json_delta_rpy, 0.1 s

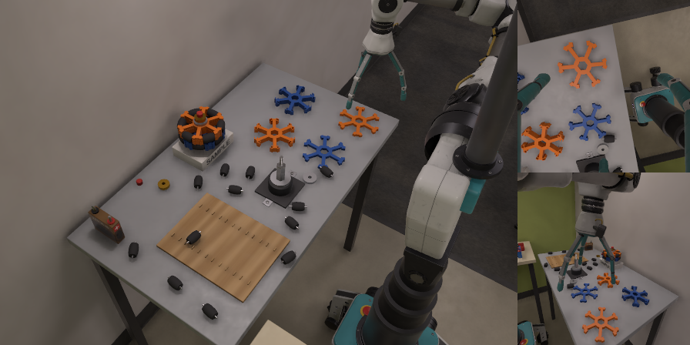R 340 -390 991, -5 6 -100, -71 70 8, 175, tips 0 -96 200, 83 48 200, -83 48 200. Base. Camera 15 735 1931, 35 -55 -76, -84 -54 0

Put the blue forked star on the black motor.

{"arm": {"position": {"x": 3.8, "y": 14.3, "z": -11.7}, "rotation": {"roll": 0.1, "pitch": -0.8, "yaw": 6.9}}}
